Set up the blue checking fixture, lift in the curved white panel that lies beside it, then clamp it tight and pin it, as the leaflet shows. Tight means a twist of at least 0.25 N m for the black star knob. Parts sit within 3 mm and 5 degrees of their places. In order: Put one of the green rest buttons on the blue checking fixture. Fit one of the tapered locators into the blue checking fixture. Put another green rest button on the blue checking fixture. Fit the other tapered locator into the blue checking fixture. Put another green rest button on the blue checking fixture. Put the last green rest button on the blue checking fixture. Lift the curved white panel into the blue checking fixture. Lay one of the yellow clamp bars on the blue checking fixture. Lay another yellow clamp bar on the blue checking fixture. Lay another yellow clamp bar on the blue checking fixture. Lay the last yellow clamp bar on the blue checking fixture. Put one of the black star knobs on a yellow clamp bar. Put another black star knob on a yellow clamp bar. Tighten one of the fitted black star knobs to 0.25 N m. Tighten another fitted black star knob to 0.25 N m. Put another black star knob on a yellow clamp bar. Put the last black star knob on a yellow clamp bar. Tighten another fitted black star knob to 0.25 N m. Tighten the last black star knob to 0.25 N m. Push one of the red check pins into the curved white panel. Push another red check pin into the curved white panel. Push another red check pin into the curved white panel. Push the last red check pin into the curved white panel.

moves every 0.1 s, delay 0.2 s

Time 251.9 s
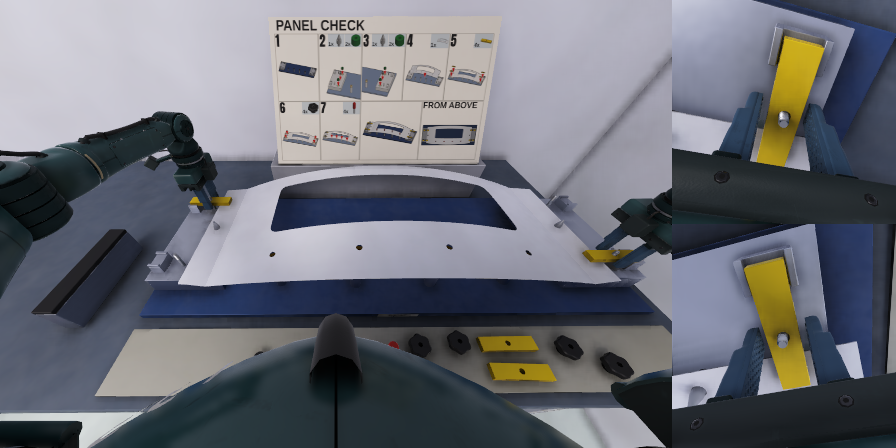C546 R656604327500600500501500400037e629555257 L408605374500600500498500600036e402542300 E500546

R491468498
R481468496
R468478492
R455489489500500501500
R444494487
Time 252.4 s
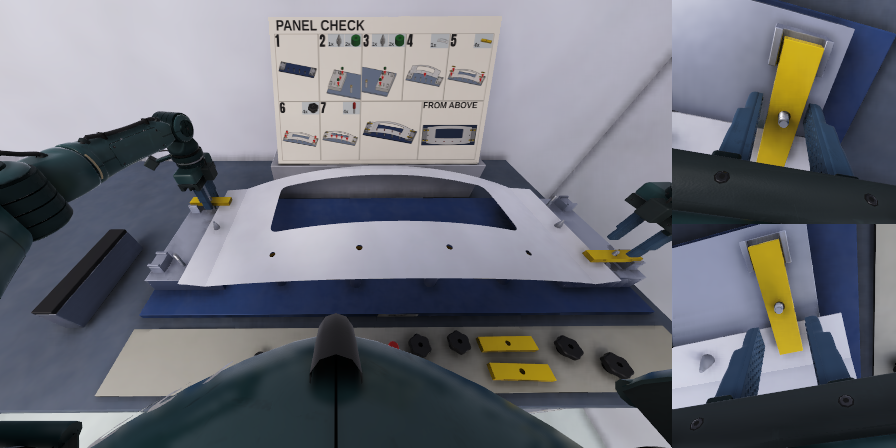C546 R652592326501600500501500400037e630552255 L408605374500600500498500600036e402542300 E500546

R437495485 L501496500
R435496485 L501487499
R434496485 L504478496
R434496485 L513474490
R433496484 L524475482500501500500
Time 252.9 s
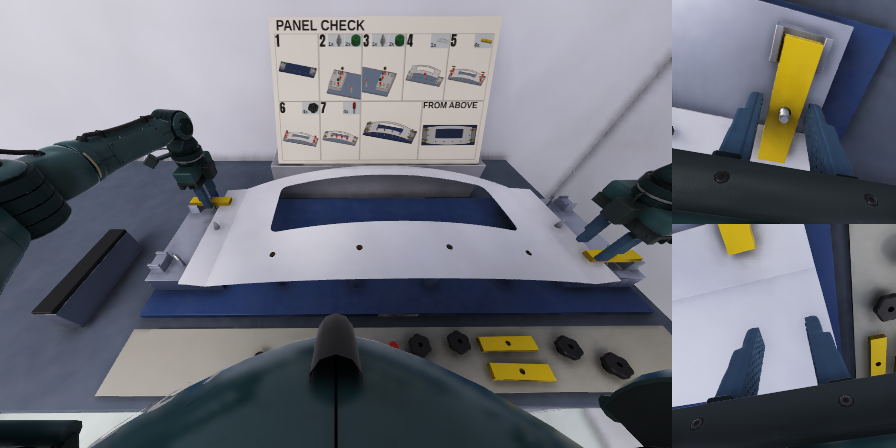C546 R620588318501600500501500400037e634545245 L409602374500600500498500600036e400540299 E500546

R433497484 L534482473
R434496484500500502500e493517522 L541488467e485492487
R434496484e491510529 L547492463499501499500e488493490
R433496484e488507537 L549492460
R433496484e484504544 L550492460
